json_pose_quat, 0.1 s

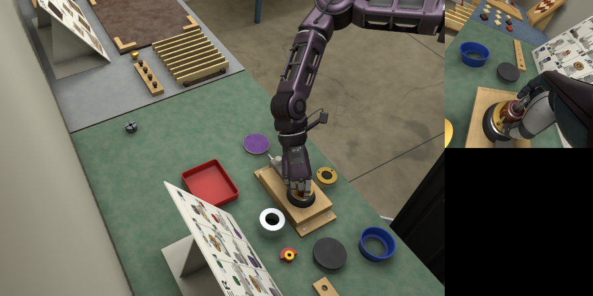R 449 -190 93, -18 10 -98, 48 88 0, 30, tips 12 10 104, 13 69 105, 5 36 63, -8 34 56, -18 33 50. Base. Camera 873 152 861, -31 -54 -78, -87 50 0
{"arm": {"position": [0.449, -0.190, 0.093], "rotation": [0.100, -0.246, -0.964, -0.028], "gripper": 0.030, "thumb": [0.012, 0.010, 0.104], "index": [0.013, 0.069, 0.105], "middle": [0.005, 0.036, 0.063], "ring": [-0.008, 0.034, 0.056], "little": [-0.018, 0.033, 0.050]}, "base": [0.000, 0.000, 0.000]}

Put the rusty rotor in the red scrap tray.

{"arm": {"gripper": 0.025, "thumb": [0.013, 0.015, 0.104], "index": [0.013, 0.064, 0.105], "little": [-0.018, 0.033, 0.049]}}
